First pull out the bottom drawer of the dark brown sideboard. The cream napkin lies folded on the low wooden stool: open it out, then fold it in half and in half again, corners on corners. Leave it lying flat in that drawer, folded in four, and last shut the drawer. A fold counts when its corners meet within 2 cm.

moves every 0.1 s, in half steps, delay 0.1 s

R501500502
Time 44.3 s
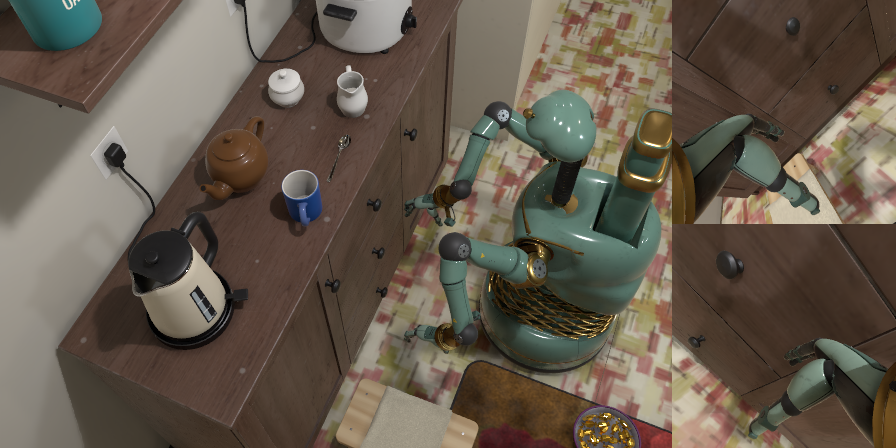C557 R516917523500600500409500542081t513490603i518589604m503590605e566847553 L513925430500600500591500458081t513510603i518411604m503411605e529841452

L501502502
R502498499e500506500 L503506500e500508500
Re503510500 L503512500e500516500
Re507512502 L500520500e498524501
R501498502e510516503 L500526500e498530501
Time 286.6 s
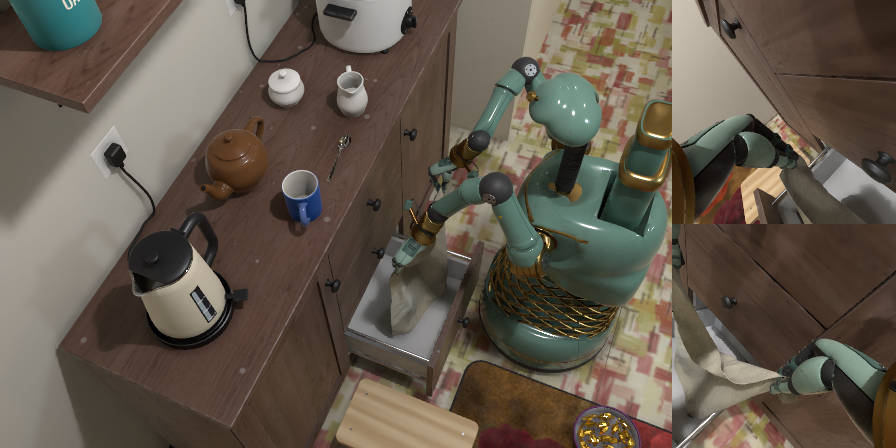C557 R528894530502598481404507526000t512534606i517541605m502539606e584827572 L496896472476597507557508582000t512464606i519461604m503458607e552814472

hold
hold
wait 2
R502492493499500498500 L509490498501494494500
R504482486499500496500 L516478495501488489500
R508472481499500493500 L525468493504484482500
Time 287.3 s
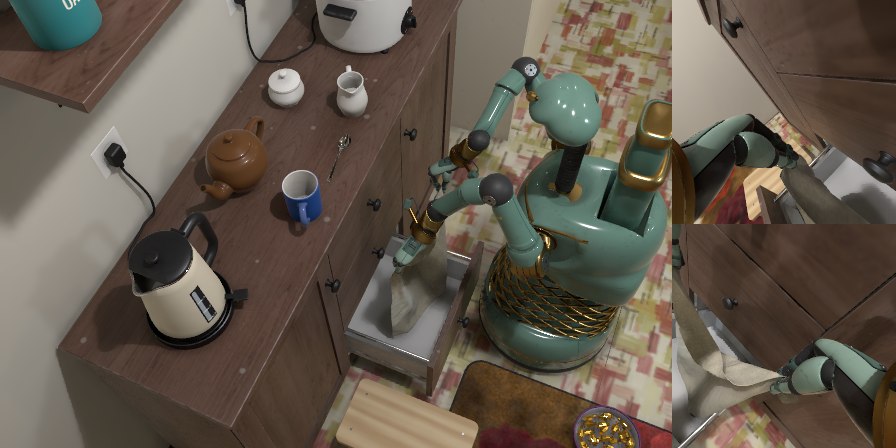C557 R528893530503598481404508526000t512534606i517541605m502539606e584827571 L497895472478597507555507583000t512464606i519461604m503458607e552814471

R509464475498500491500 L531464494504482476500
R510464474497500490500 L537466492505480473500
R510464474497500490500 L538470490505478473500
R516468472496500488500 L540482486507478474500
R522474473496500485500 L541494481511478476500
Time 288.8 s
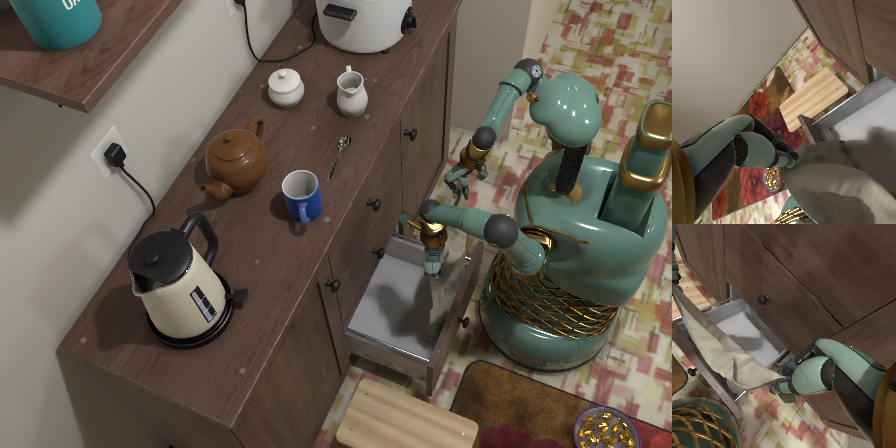C557 R541882516528593474409534524000t512534606i517541605m502539606e584823566 L520887464520595523512474596000t512464605i519461604m503458607e551813444

hold
hold
hold
hold
hold
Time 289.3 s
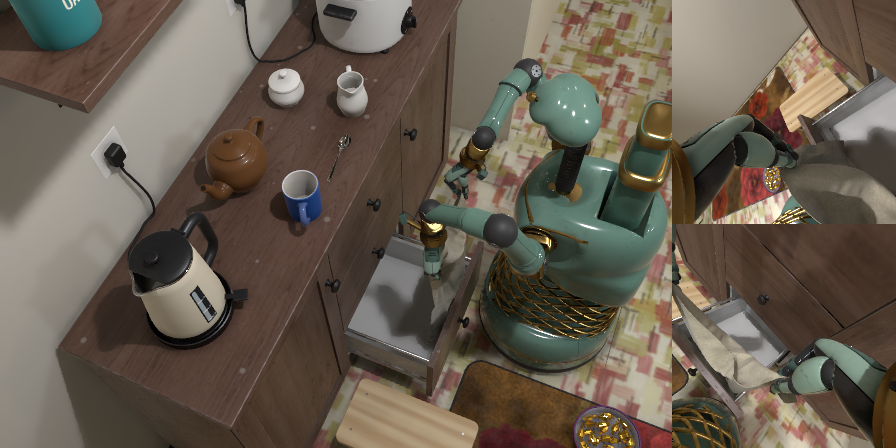C557 R541882516528593474409534524000t512534606i517541605m502539606e584823566 L519888464520595523512474596000t512464605i519461604m503458607e551813444

hold
hold
hold
hold
hold
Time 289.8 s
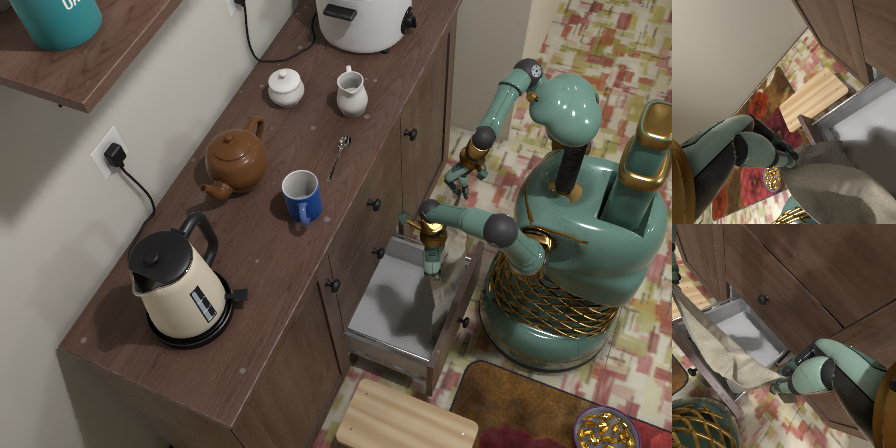C557 R541882516528593474409534524000t512534606i517541605m502539606e584823566 L519888464520595523512474596000t512464605i519461604m503458607e551813444

hold
hold
hold
hold
hold
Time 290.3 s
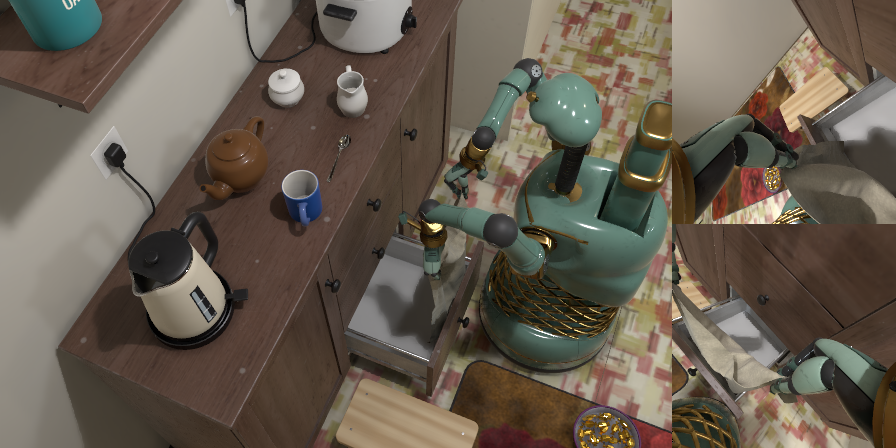C557 R541882516528593474409534524000t512534606i517541605m502539606e584823566 L519888464520595523512474596000t512464605i519461604m503458607e551813444

hold
hold
hold
hold
hold
hold
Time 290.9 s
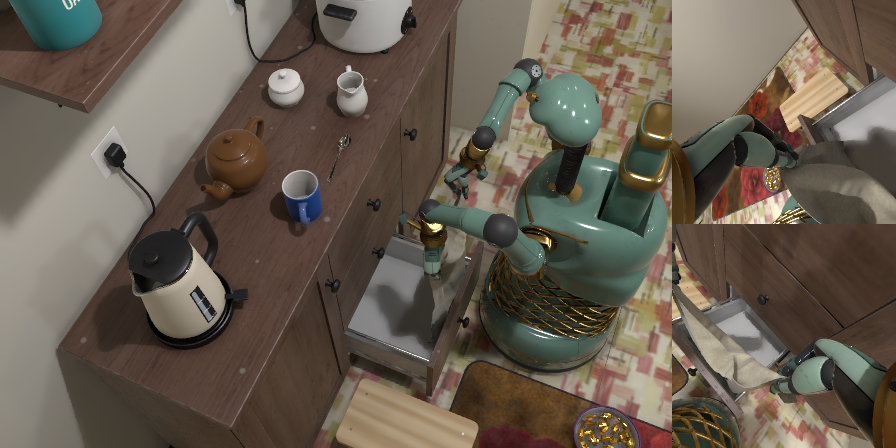C557 R541882516528593474409534524000t512534606i517541605m502539606e584823566 L519888464520595523512474596000t512464605i519461604m503458607e551813444

hold
hold
hold
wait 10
R503510500 L503510500500502503500
R502522499 L501524502498504504500
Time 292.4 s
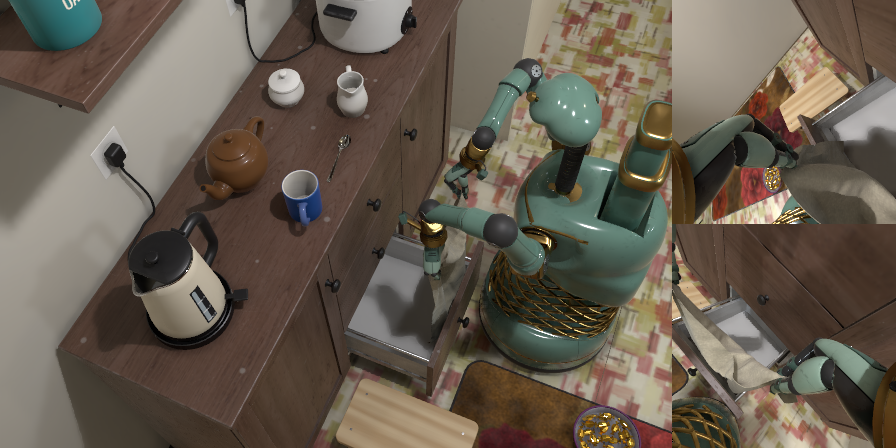C557 R541882516528593474409534524000t512534606i517541605m502539606e584823566 L519888464520595523512474596000t512464605i519461604m503458607e551813444

R498534501 L498536501496508508500
R495542504501500502500 L492542503494510512500
R489542509502500506500 L486540508492514516500
R481540512503500510500 L479536512489520519500
R478536515504500515500 L474534513487522523500
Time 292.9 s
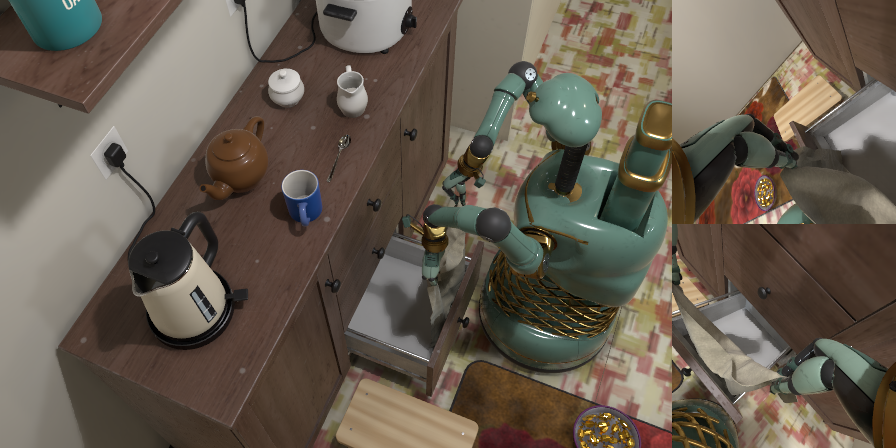C557 R539891517526593475409532524000t512534606i517541605m502539606e581825566 L517897464514598517522480595000t512464605i519461604m503458607e547814450

R476532514502500516500 L473534514487522523500
R474532515502500516500 L473532514489522521500
R474532515504500515500 L471532512492522522500
R477534516504500512500 L471532508493522521500
R478534517503500510500 L471534508496522518500
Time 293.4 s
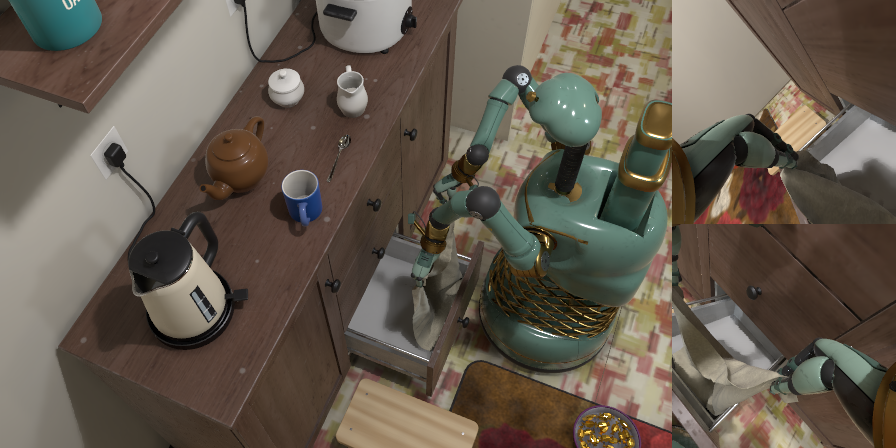C557 R532901521514597478405519525000t512534606i517541605m502539606e577828565 L509907468496600505544497590000t512464605i519461604m503458607e544816466

R476534519503500510500 L469534509497522515500
R476534519502502509500 L468532508497522515500
R476534519502502509500 L469532506495522517500
R478534517503500510500 L472532507498522517500e471540525
R481528515502500509500 L475528507498518514500e468536508
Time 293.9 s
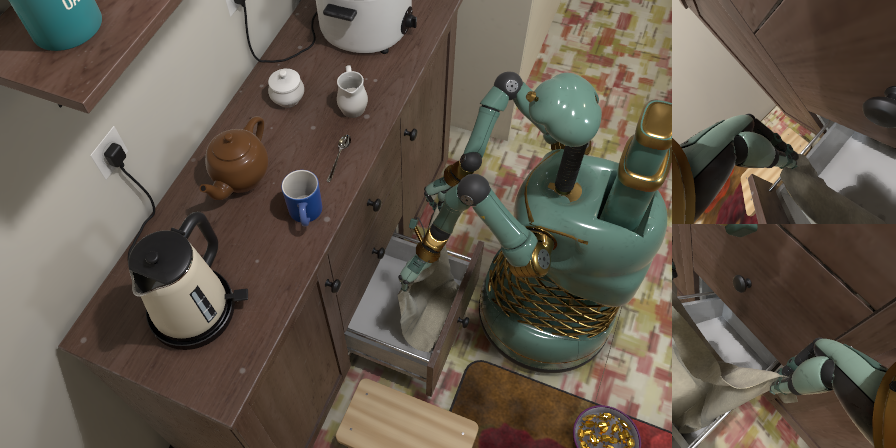C557 R525910526506598480404511526000t512534606i517541605m502539606e572833565 L500916470482598504561508578000t511464605i519461604m503458607e541825480

R485522510501500507500 L479522506499514511500
R491516507 L487516503499510508500
R494510505501500504500 L491510502499508506500
R497504502
hold
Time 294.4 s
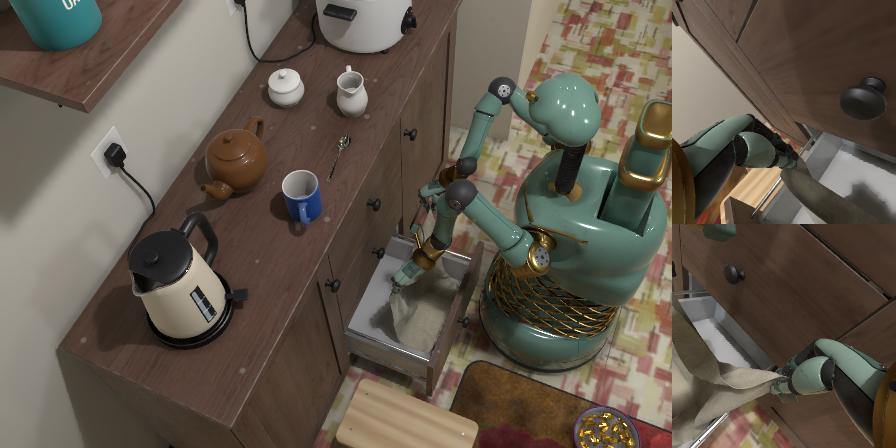C557 R521916529500598482403505526000t512534606i517541605m502539606e570839567 L494922471474596505570515570000t511464605i519461604m503458607e535831481

hold
hold
hold
R497496502 L495496504500504503500
R492494506501500502500 L487492510499508506500
R487490510501500504500 L478490515499512508500
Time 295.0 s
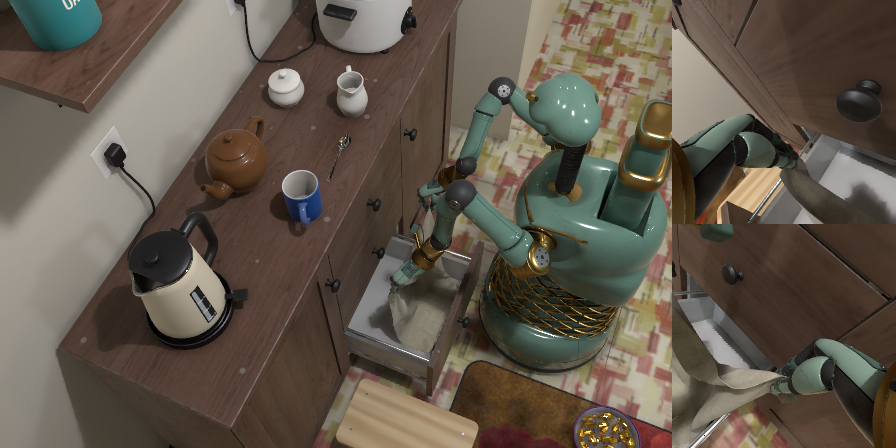C557 R520916529500598482403504526000t512534606i517541605m502539606e570839567 L493921472473596506571516568000t511464605i519461604m503458607e535831481

R481486512501500504500 L474486518500516510500
R480486513501500504500 L472486519500518510500
R481486512501500504500 L474486518497516510500
R483488511 L478488517499514508500
R486492508502500503500 L483490514501512507500
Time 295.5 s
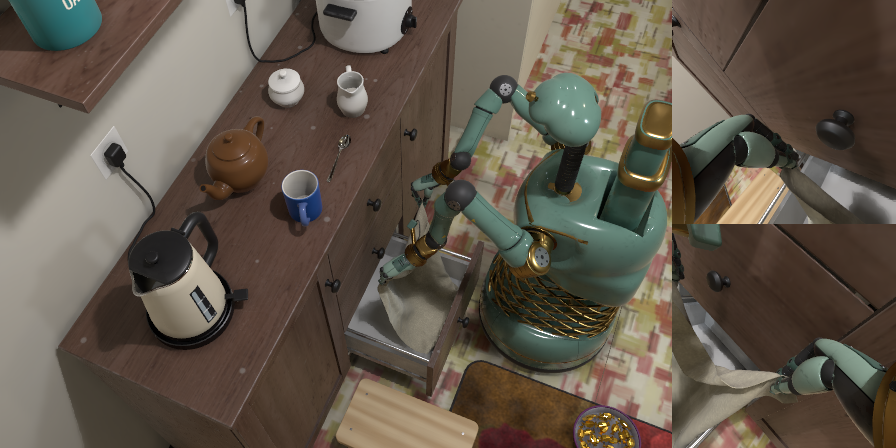C557 R515912532496598483403501526000t512534606i517541605m502539606e571837567 L486918477466594509579523557000t511464605i519461604m503457608e535831481

R492494506 L487492510499508506500
R495496504 L492496506500506503500
L497498502
L500498500501500502500
hold
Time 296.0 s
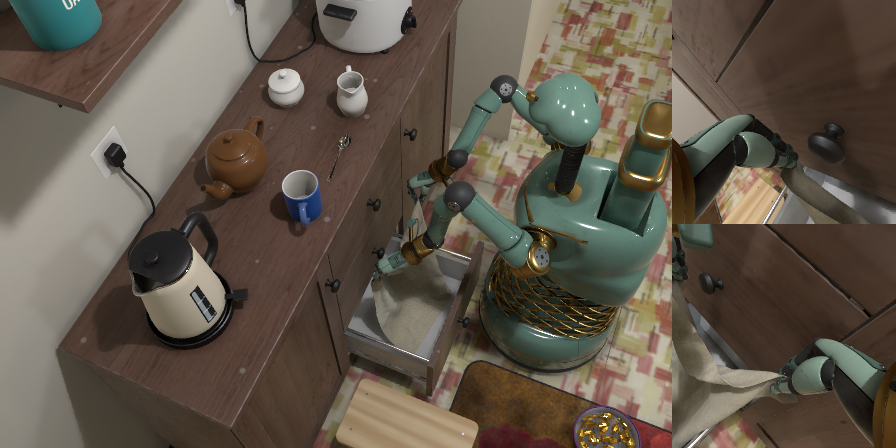C557 R513911534495599484403500526000t512534606i517541605m502539606e571837566 L483917479464593511581525552000t511464605i519461604m503457608e534832480

hold
hold
hold
hold
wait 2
R506498482499500498500 L494500489
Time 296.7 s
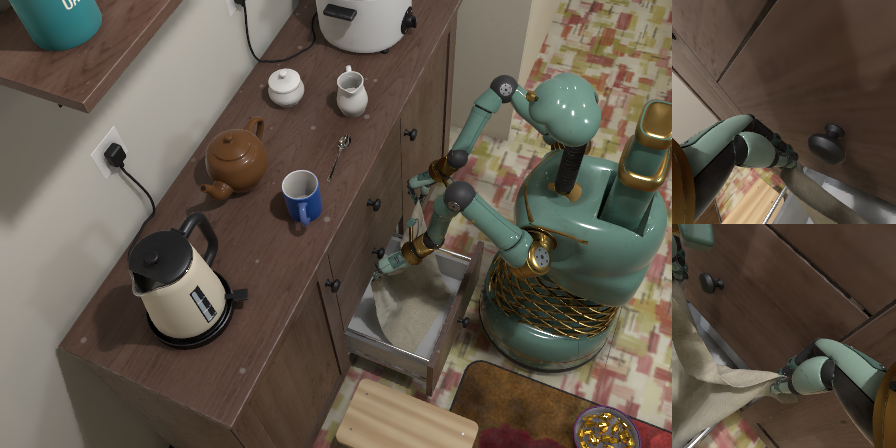C557 R513911534495599484403500526000t512534606i517541605m502539606e571837566 L483916479463592511581526553000t511464605i519461604m503457608e534831480

R510496464501498494500 L488500479
R512496447501496492500 L484502467
R514494440501496492500 L480502462
R513496446501496492500 L480502465
R511496459501498492500 L486500473
